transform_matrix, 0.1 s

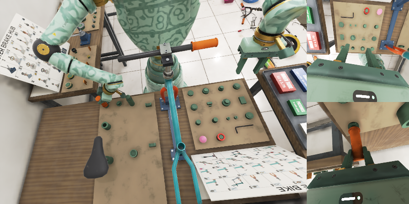R 338 -402 89, 1 -71 -71, 100 1 0, 30. L 443 291 324, 17 -3 -99, -17 -99 0, 50. Base. Camera 746 -36 787, -44 -7 -90, 10 99 -13
right matrix: -0.009 1.000 0.007 0.338 0.709 0.011 -0.705 -0.402 -0.705 -0.001 -0.709 0.089; gripper: 0.030
left matrix: 0.972 -0.166 0.167 0.443 -0.164 -0.986 -0.026 0.291 0.169 -0.002 -0.986 0.324; gripper: 0.050
base: 0.000 0.000 0.000

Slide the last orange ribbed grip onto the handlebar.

right matrix: -0.008 1.000 0.005 0.339 0.706 0.010 -0.709 -0.402 -0.709 -0.002 -0.706 0.118; gripper: 0.000
left matrix: 0.972 -0.165 0.167 0.443 -0.163 -0.986 -0.027 0.292 0.169 -0.001 -0.986 0.324
